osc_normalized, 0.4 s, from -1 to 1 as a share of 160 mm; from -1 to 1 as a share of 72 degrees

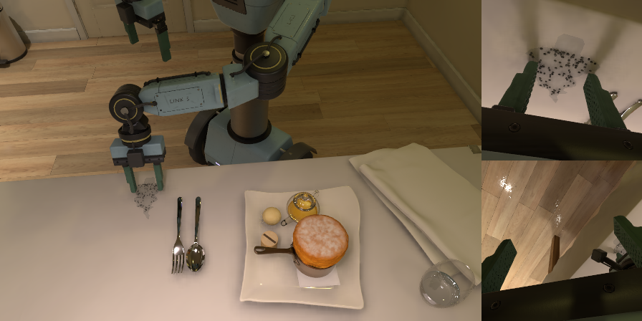R 420 40 240, 0 0 -100, 0 100 0, 110. L 619 194 22, 25 25 -94, -71 71 0, 53. Camera 825 687 684, -47 -43 -77, -65 76 -2

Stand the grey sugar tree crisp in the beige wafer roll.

[0.000, 0.000, 0.000, 0.000, 0.000, 0.000, -1.00, -0.130, -0.125, -0.007, -0.129, 0.134, 0.000, 0.33]
